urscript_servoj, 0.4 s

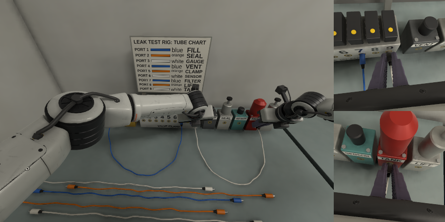R joints 102 58 -123 83 -101 39 -143, 636 -419 60, 55 -2 -83, -4 -100 0, 11. L joints 89 -12 -109 50 -108 52 -105, 648 -131 59, 54 -18 -82, -5 -98 18, 11. Torso joints 386. Base. Head 0 38. Camera 157 0 517, 79 0 -62, 0 -100 0
servoj([1.7726, 1.0193, -2.1426, 1.4537, -1.7713, 0.6775, -2.5014]) # right
rq_move(233) # right
servoj([1.5466, -0.2074, -1.8966, 0.8754, -1.8894, 0.9099, -1.8394]) # left
rq_move(233) # left
set_torso([0.386])
set_base([0.000, 0.000, 0.0000])
set_head([-0.0015, 0.6646])

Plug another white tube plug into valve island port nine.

servoj([1.7778, 1.0262, -2.1425, 1.4598, -1.7622, 0.6888, -2.5114]) # right
rq_move(203) # right
servoj([1.5461, -0.2074, -1.8975, 0.8767, -1.8900, 0.9098, -1.8378]) # left
rq_move(203) # left
set_base([0.000, 0.000, -0.0005])
set_head([0.0008, 0.6646])
